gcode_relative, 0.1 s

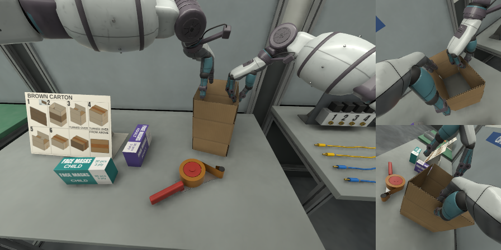R 819 -217 264, 0 0 -100, 21 98 0, 0, tips 22 49 153, 31 67 154, 6 66 155. L 785 -74 333, -3 -11 -99, -96 28 0, 119, tips 21 14 152, 30 -129 154, 6 -130 155. Base. Head 0 38. Camera 239 -1 565, 79 0 -62, 0 -100 0

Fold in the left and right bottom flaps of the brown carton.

T1 G91 G1 X0.0 Y0.0 Z0.0 A0.0 B0.0 C0.0 S0.3
T2 G91 G1 X-0.1 Y-4.4 Z-13.7 A0.0 B0.0 C0.0 S118.9
